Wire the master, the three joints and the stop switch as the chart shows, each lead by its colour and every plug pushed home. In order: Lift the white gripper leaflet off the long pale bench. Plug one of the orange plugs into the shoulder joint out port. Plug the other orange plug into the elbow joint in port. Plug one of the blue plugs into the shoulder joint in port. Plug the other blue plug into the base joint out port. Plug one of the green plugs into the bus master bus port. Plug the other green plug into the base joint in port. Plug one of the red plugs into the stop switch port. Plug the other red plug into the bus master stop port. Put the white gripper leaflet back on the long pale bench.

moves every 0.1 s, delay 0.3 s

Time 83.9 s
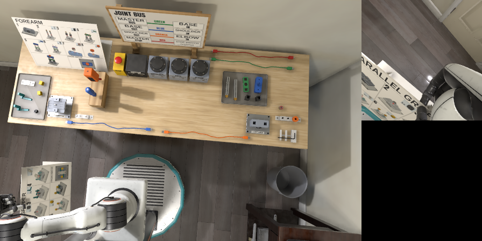C582 R285858183560580510420560498000t525558654i526577657m509564589r486561579l469560572e354725187

R501563501499501504500
R502563501499501504500
R502560501499501505500
R502558500499501505500
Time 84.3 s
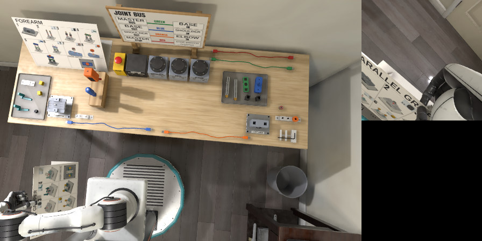C582 R285888183559580509419559498000t525558654i526577657m509564589r486561579l469560572e345741187

R501551500499501505500
R501543501499501505500
R501534501499501505500
R501526501
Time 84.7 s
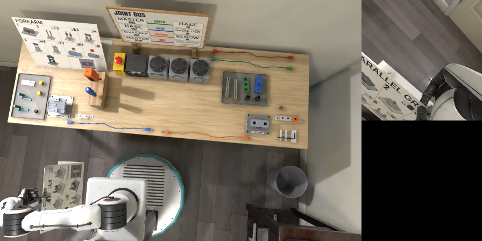C582 R285912183556583508417556498000t525558654i526577657m509564589r486561579l469560572e340760187

R501514500500500503500
hold
hold
R501499501
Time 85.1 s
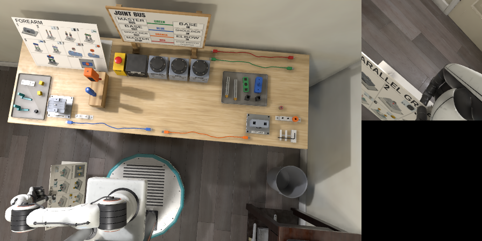C582 R285931183552585506415552499000t525558654i526577657m509564589r486561579l469560572e339773188

hold
hold
hold
R501498501
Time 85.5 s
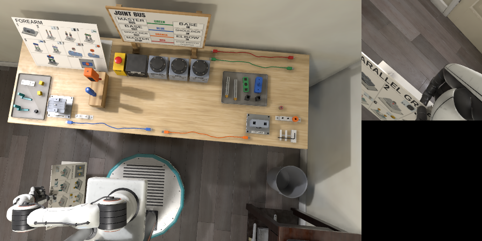C582 R285932183550586506414550499000t525558654i526577657m509564589r486561579l469560572e339773188

hold
hold
R500499501500500499500
hold
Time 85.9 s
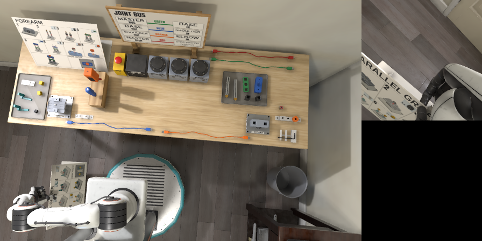C582 R285932183550586506414550499000t525558654i526577657m509564589r486561579l469560572e339773188

R501500500
R501504500e501505500
R501510500e501512499
R501516500e501518499
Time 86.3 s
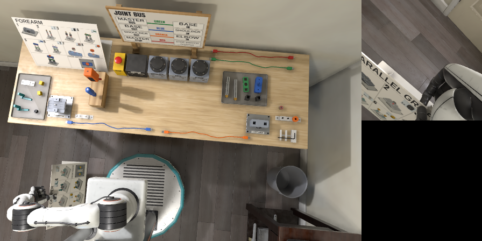C582 R285933183551586506414551499000t525558654i526577657m509564589r486561579l469560572e338774188

R501521500e500523500
R500522501e500525500
R500522501e500525500
R501522500e500524500
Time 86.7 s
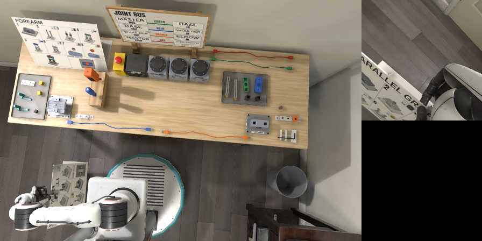C582 R285938183551586506414551499000t525558654i526577657m509564589r486561579l469560572e339779188

R501522500e500524500
R501521500e500523500
R500521500e500523500
R500520500e500522500
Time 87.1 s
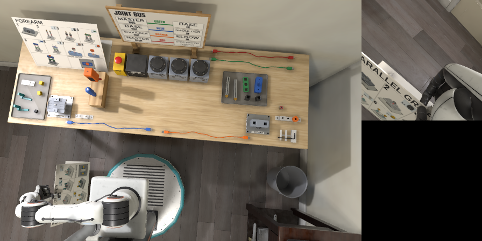C582 R285948183551586506414551499000t525558654i526577657m509564589r486561579l469560572e338789188

R501520500e500522499
R500521500e500523500
R500520500e500523500
R501521501e500523500
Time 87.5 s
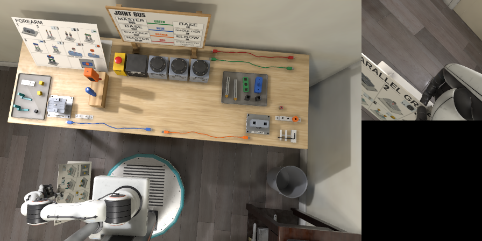C582 R285958183551586506414551499000t525558654i526577657m509564589r486561579l469560572e338799188

R500521501e500523500
R500519500e500521500
R500513500e500516499
R500507500e500509500
